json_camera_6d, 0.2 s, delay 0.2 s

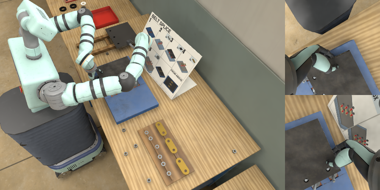R -54 -145 1275, -53 82 23, 44 4 90, 12, tips 12 27 104, 18 52 105, 3 52 105. L -243 -121 1257, 53 -10 84, 44 -81 -38, 12, tips 12 -29 103, 18 -54 105, 2 -53 105. Base. Camera 1887, 0 -55 -83
{"right": {"position": [-0.054, -0.145, 1.275], "rotation": [-0.723, -0.577, 0.380, 0.442, 0.036, 0.896], "gripper": 0.012, "thumb": [0.012, 0.027, 0.104], "index": [0.018, 0.052, 0.105], "middle": [0.003, 0.052, 0.105]}, "left": {"position": [-0.243, -0.121, 1.257], "rotation": [-0.724, -0.575, 0.381, 0.445, -0.812, -0.378], "gripper": 0.012, "thumb": [0.012, -0.029, 0.103], "index": [0.018, -0.054, 0.105], "middle": [0.002, -0.053, 0.105]}, "base": [0.000, 0.000, 0.000]}

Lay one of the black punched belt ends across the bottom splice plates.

{"right": {"position": [-0.054, -0.143, 1.277], "rotation": [-0.724, -0.576, 0.379, 0.445, 0.029, 0.895], "gripper": 0.000, "thumb": [0.014, 0.042, 0.099], "index": [0.017, 0.042, 0.102], "middle": [0.003, 0.046, 0.103]}, "left": {"position": [-0.243, -0.120, 1.258], "rotation": [-0.724, -0.574, 0.382, 0.449, -0.813, -0.372], "gripper": 0.000, "thumb": [0.014, -0.042, 0.099], "index": [0.017, -0.043, 0.102], "middle": [0.003, -0.045, 0.101]}, "base": [0.000, 0.000, 0.000]}
